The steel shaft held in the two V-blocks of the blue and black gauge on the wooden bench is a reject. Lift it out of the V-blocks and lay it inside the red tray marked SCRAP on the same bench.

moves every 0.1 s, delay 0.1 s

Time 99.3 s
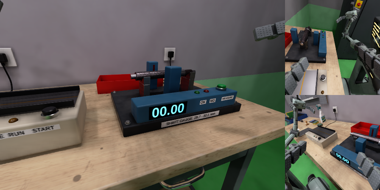C521 R548489302410527535543540581116e626554283 L442478301593532515528461412116e370532251

hold
R499500503502498501500
R499501507505495503500
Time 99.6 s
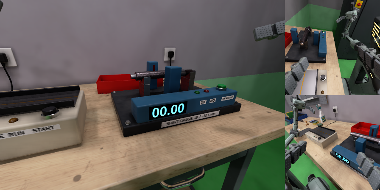C521 R548489302410526534542540582116e626555284 L442478301593532515528461412116e370532251

R498501512507492505500
R497501516510489506500
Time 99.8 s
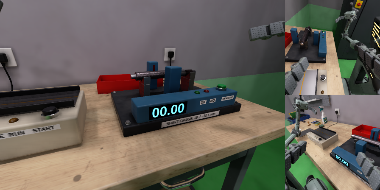C521 R547489305407521530536536586116e624559285 L442478301593532515528461412116e370532251

R496501519512488505500
R496500522513488505500
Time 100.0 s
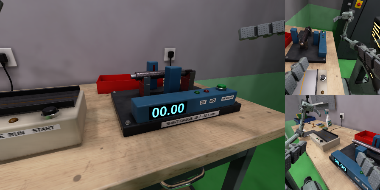C521 R547489309404515522526529592116e621564288 L442478301593532515528461412116e370532251

R496499524514487503500
R497499524514488501500
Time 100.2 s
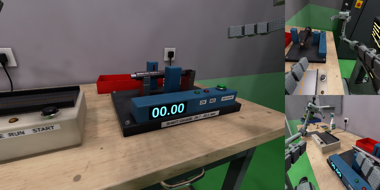C521 R546489314401511513515520597116e619565290 L442478301593532515528461412116e370532251

R498497524514489499500
R498495526514489495500
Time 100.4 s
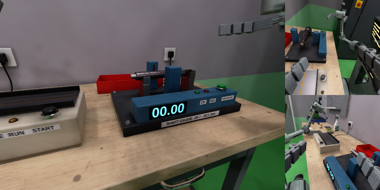C521 R545489319401511505506509599116e619563292 L442478301593532515528461412116e370532251

R499495525512491491500
R500495521509494490500e511457499
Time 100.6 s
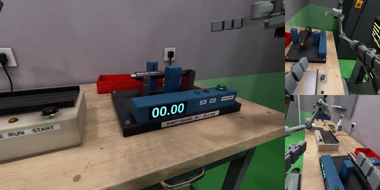C521 R545488325402517498498499600116e621554292 L442478301593532515528461412116e370532251

R502495517506497490500e503466505
R503495514505498490500e493475515
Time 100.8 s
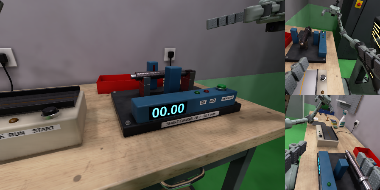C521 R545487329403525496495495600116e622546294 L442478301593532515528461412116e370532251

R502496513504499489500e485480523
R501495513504499486500
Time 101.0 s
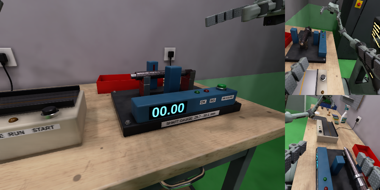C521 R546485332406533495492492599116e618541299 L442478301593532515528461412116e370532251

R501495513503499484489
R501495512503499483500e478469521
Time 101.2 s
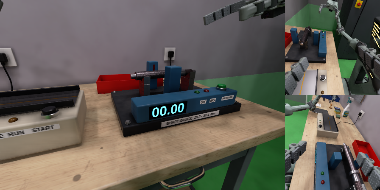C521 R547484335411545495490491599116e612535306 L442478301593532515528461412116e370532251

R502496511502500484478e484467513
R501497508502500487500e492471504
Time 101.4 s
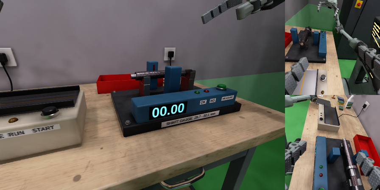C521 R547484337416553495488491599113e610532308 L442478301593532515528460412116e370532251

R499498506502500489473e501473494
R500499506501500491500e506473488
